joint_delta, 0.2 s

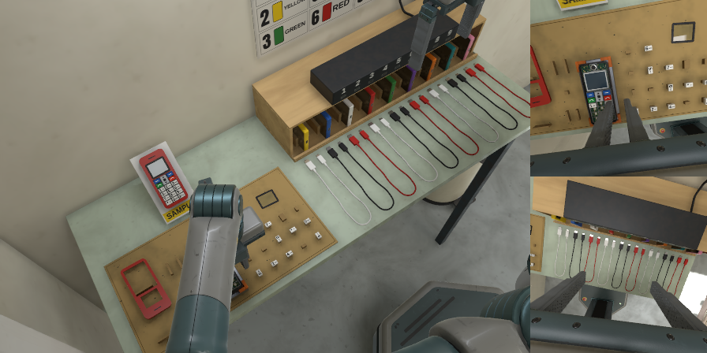R joints 115 29 -86 106 -65 98 -100, 515 -92 275, 0 0 -100, 0 -100 0, 128. L joints 100 77 -102 117 -89 87 35, 483 460 44, 0 1 -100, -9 -100 -1, 22. Torso joints 654. Base. Camera 155 559 904, 46 -27 -85, -60 -80 -7

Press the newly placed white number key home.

R500501500502500500500500 L493481506579498497598500 B500500500
